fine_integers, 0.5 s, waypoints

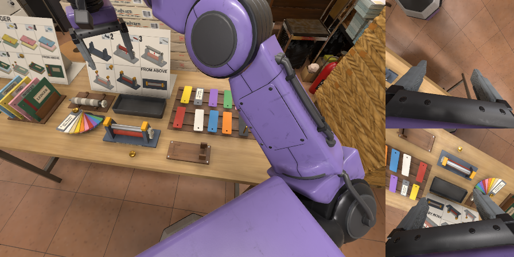R 587 -23 343, 0 0 -100, 0 100 0, 94. L 371 416 253, 0 0 -100, 0 100 0, 94. Base. Head -27 56. Camera 113 -32 617, 50 -25 -83, -45 -89 0
58673,-2324,34314,0,31414,-4,9400,37114,41596,25335,7,31411,-1,9400,0,0,0,-4712,9788

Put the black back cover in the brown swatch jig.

56768,-6113,31997,921,31407,-18,5181,37115,41600,25333,7,31410,1,9400,10,0,0,-4711,9788
